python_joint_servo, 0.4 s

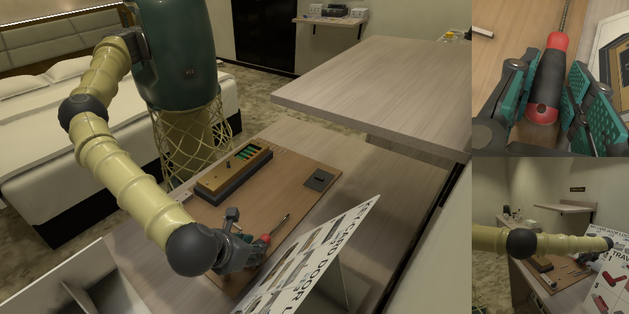R joints 86 22 79 44 -43 -83 -100, 958 -116 49, -26 58 -77, 91 41 0, 32. Torso joints 605. Base. Camera 1304 -264 620, -74 29 -61, 42 90 -9
arm.servo_j([1.509, 0.387, 1.374, 0.760, -0.755, -1.457, -1.738])
arm.gripper.move(0.032)
torso.move(0.605)
base.move(0.000, 0.000, 0.000)

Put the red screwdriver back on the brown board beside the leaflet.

arm.servo_j([1.505, 0.384, 1.373, 0.752, -0.753, -1.459, -1.743])
arm.gripper.move(0.020)
base.move(0.000, 0.000, 0.001)
